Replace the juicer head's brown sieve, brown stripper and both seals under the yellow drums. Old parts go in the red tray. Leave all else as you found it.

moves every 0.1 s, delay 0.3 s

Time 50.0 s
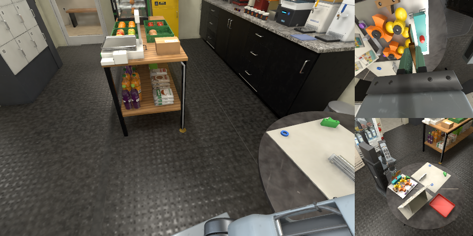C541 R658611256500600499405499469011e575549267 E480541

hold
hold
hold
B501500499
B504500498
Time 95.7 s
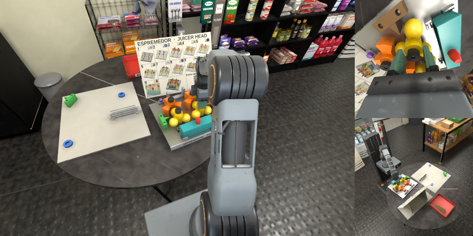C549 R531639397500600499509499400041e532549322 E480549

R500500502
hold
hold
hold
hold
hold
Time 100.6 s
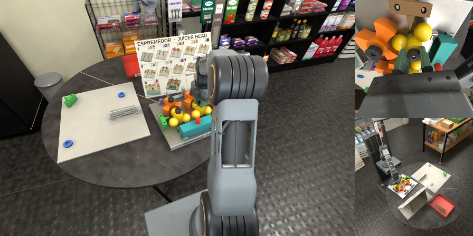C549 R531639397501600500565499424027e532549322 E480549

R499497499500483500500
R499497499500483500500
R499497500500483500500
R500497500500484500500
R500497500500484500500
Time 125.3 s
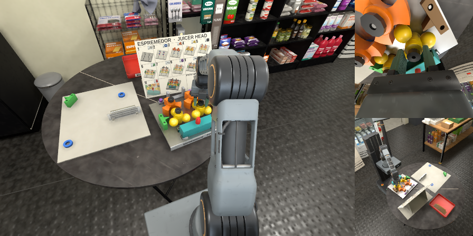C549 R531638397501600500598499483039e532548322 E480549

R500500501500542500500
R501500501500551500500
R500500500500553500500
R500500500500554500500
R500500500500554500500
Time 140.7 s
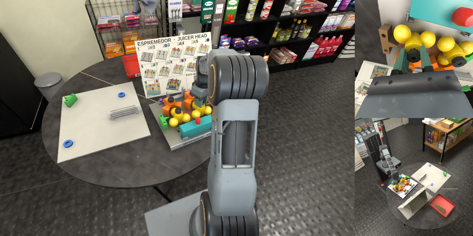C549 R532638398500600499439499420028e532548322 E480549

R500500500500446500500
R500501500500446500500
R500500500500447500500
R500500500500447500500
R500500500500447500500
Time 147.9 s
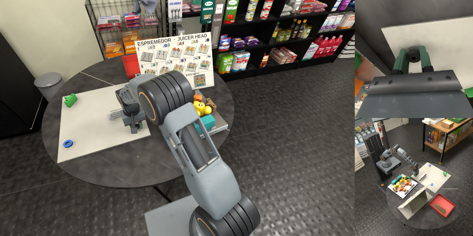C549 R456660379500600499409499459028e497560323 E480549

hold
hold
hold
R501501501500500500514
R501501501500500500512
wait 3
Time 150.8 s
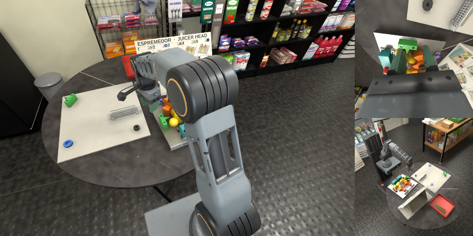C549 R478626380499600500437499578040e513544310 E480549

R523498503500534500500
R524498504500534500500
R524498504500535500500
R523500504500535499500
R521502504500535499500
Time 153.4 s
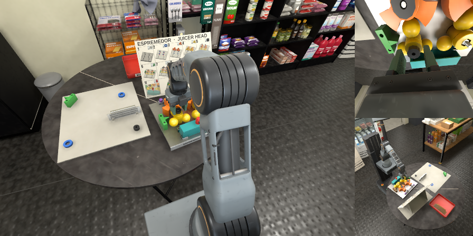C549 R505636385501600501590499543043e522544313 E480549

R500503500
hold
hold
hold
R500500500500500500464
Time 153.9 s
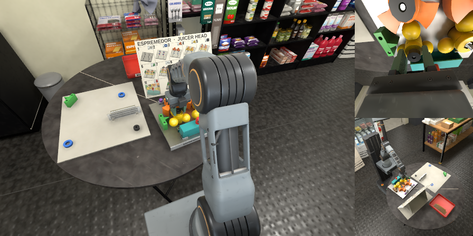C549 R505639385501600501591499543036e522545314 E480549

hold
hold
hold
hold
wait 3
R500500500500492500500
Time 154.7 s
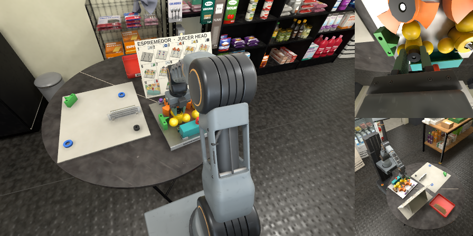C549 R505639385501600501591499543029e522545315 E480549

R500500500500482500500
R500501500500465500500
R500501500500451500500
R500501500500445500500
R500501500500444500500
R500501500500444500500
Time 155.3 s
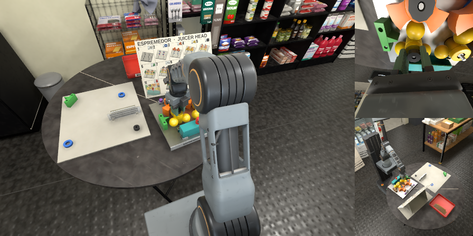C549 R505639385501600501570499571029e522545315 E480549

R500501500500444500500
R500501500500444500500
R500501501500444500500
R500501501500444500500
R500501501500444500500
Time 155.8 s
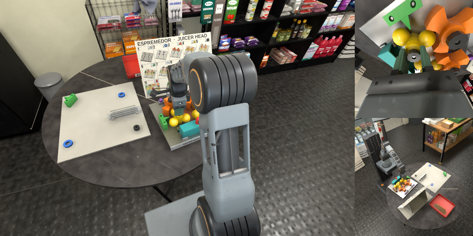C549 R505639385500600501476499597029e522544314 E480549

R500501501500444500500
R500501501500444500500
R500500502500444500500
R500500502500444500500
R500500502500444500500
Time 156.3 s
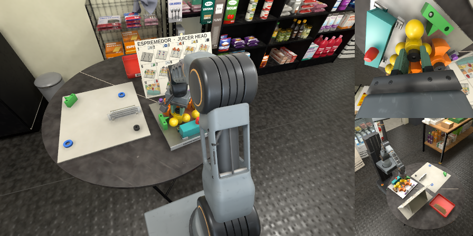C549 R506639385499600500405499530029e522544314 E480549

R499500502500444500500
R499500502500444500500
R499500502500444500500
R499500502500444500500
R499500501500444500500
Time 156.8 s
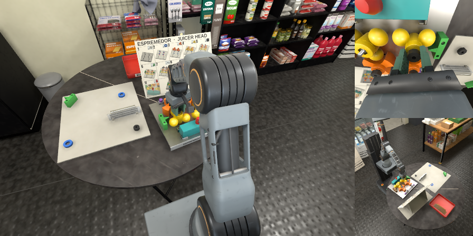C549 R505639386500600499425499434029e522544315 E480549

R499500501500444500500
R499500501500444500500
R499500501500444500500
R498500501500444500500
R498500500500444500500
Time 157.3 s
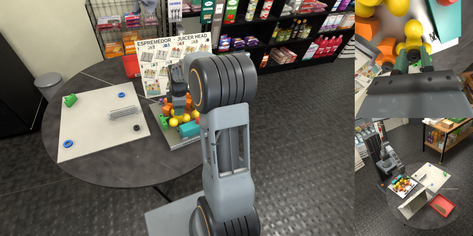C549 R505638386501600499517499401029e522545315 E480549

R499500500500444500500
R499500500500444500500
R499500500500447500500
R499500500500466500500
R500500500
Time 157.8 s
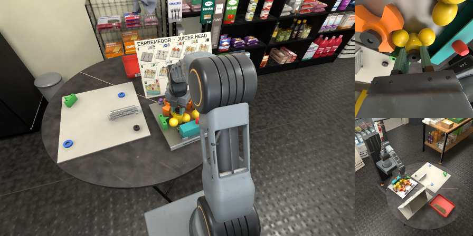C549 R505638385501600500593499463029e522545314 E480549

hold
hold
R500500500500500500515
R500501500500500500510
hold
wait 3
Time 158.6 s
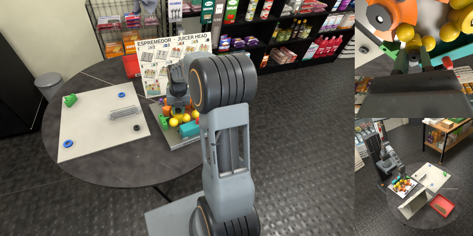C549 R505638385501600501600499503029e522544314 E480549

R500500500500512500500
R500500500500533500500
R500499500500548500500
R500499500500553500500
R500500500500553500500
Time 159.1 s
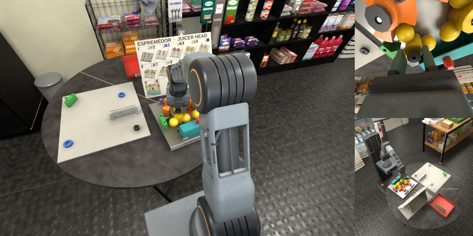C549 R505639385501600500600499496039e522545315 E480549

R500500500500553500500
R500500500500553500500
R500500500500554500500
R500500500500554500500
R500500500500553500500
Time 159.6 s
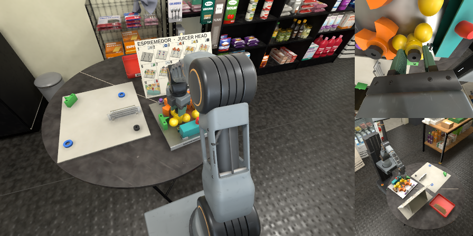C549 R505639386501600499557499418039e522545315 E480549

R500500500500553500500
R500500500500554500500
R500501500500554500500
R500501500500553500500
R500500500500553500500
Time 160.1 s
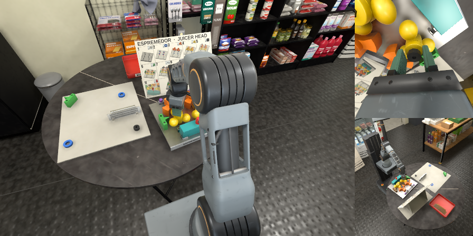C549 R505639386500600499464499407039e522545315 E480549

R500500500500553500500
R500500500500554500500
R500500500500554500500
R500500500500553500500
R500500500500553500500
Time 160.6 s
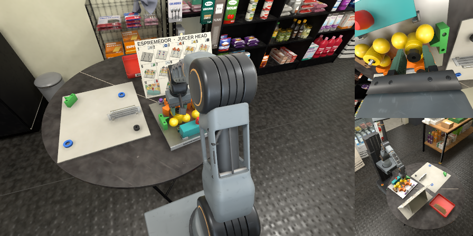C549 R506639386499600500403499478039e522545315 E480549

R500500500500553500500
R500500500500554500500
R500500500500554500500
R500500500500553500500
R500499500500553500500
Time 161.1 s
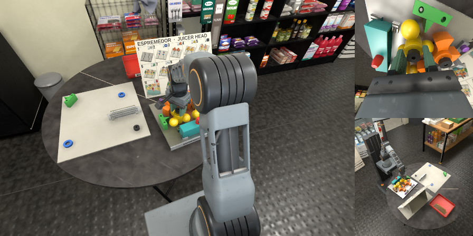C549 R506639385499600500427499568039e522545315 E480549

R500499500500554500500
R500499500500554500500
R500500500500553500500
R500500500500553500500
R500500500500553500500
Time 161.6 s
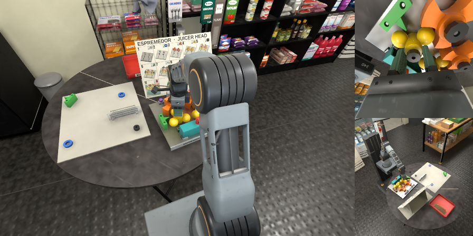C549 R505639385500600500516500599039e522545314 E480549

R500500501500542500500
R500500501500521500500
hold
hold
R500500500500500499461
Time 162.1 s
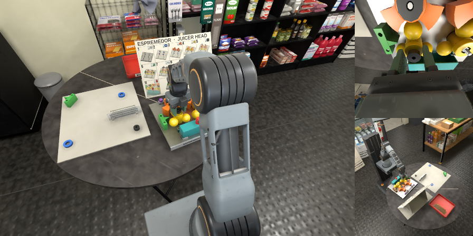C549 R505639385500600500588500547039e522545315 E480549

hold
hold
hold
hold
hold
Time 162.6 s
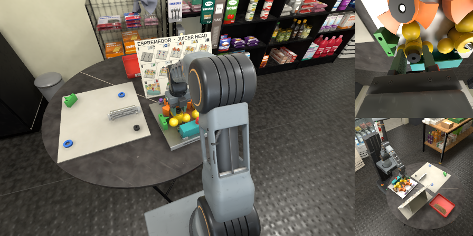C549 R505639385501600500591499542039e522545315 E480549

hold
hold
R501500500
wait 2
R501500500500478500500
R501500500500456500500
R501500500500447500500
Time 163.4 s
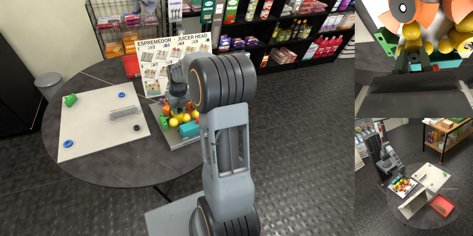C549 R505639385501600500590499543027e522545315 E480549

R501500500500446500500
R501500500500446500500
R501500500500446500500
R501500501500446500500
R501500501500446500500
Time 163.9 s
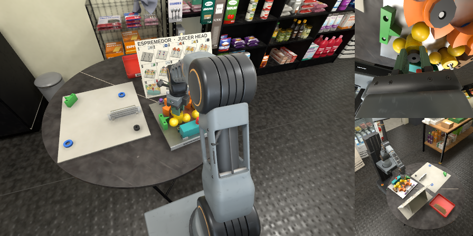C549 R505639385500600501543499590027e522545315 E480549

R501500501500446500500
R501500501500446500500
R501500502500445500500
R501500502500445500500
R501500502500446500500
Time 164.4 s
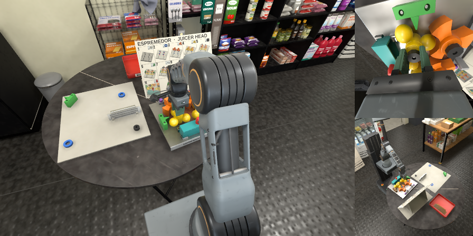C549 R505639385500600501449499586027e522544314 E480549

R500500502500446500500
R500500503500446500500
R500500503500446500500
R499500502500446500500
R498500502500445500500
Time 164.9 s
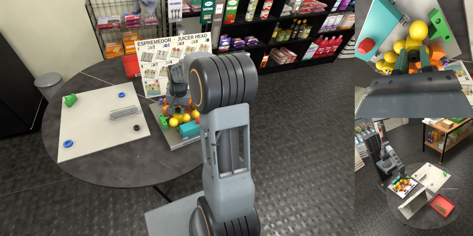C549 R506639385499600500400500506027e522544314 E480549

R498500502500445500500
R498499502500446500500
R498499502500446500500
R498499501500446500500
R497499501500446500500
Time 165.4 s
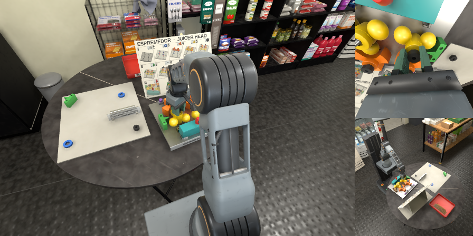C549 R505638386500600499440500420027e522544314 E480549

R497499501500446500500
R497499501500445500500
R497499501500445500500
R497499501500446500500
R498499500500446500500
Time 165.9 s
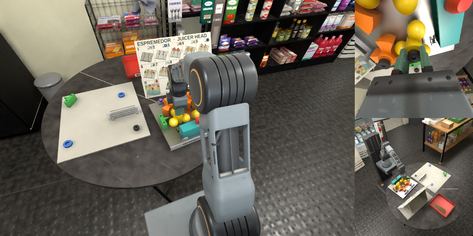C549 R505638386501600500532500405027e522544314 E480549

R498499500500446500500
R498499499500449500500
R498499499500467500500
R499499499
hold
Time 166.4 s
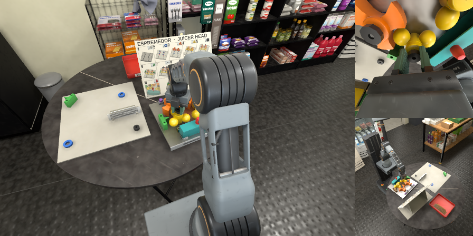C549 R505638385501600500596499473027e522544314 E480549

hold
R499500499500500500514
R499500499500503500512
R499500499500521500500
R499500499500541500500
R499500499500552500500
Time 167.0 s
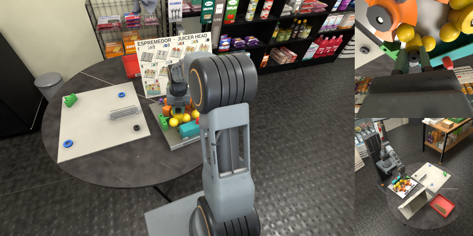C549 R505638385500600501600500502027e522544314 E480549

R500500500500554500500
R501501500500554500500
R500501500499554500500
R500500500499553500500
R500500500500553500500
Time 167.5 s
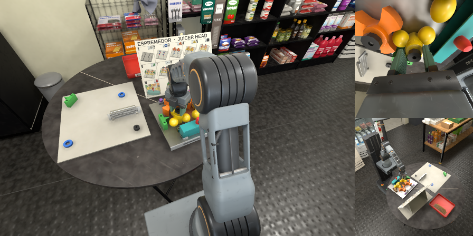C549 R504638386501600500578500438039e522544314 E480549

R501500500500554500500
R500500500500554500500
R500500501500553500500
R500500500500553500500
R500500500500553500500
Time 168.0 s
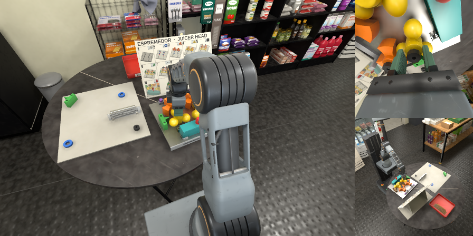C549 R505639386500600499492499400039e522545315 E480549

R500499499500554500500
R500499499500554500500
R500500500500553500500
R500501501500553500500
R500500501500553500500
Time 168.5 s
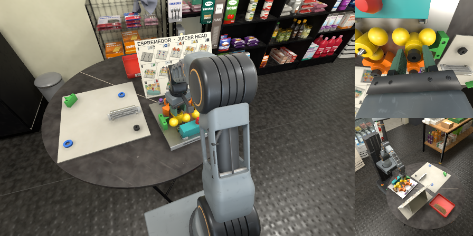C549 R505639386500600500413499451039e522544314 E480549

R500500500500554500500
R500500500500554500500
R500500500500553500500
R500500500500553501500
R500500500500554501500
